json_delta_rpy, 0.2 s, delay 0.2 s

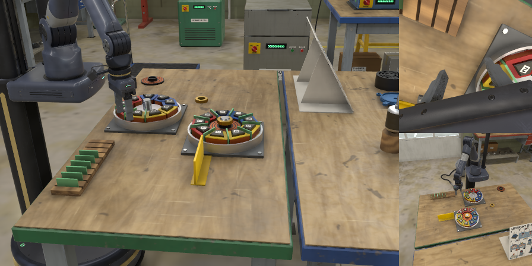R 381 -291 97, 1 0 -100, -63 77 -1, 70. Base. Camera 813 -1547 641, -14 89 -43, 99 14 -3

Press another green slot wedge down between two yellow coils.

{"arm": {"position": {"x": -22.6, "y": -48.1, "z": -6.4}, "rotation": {"roll": 0.4, "pitch": 0.1, "yaw": 15.8}}}
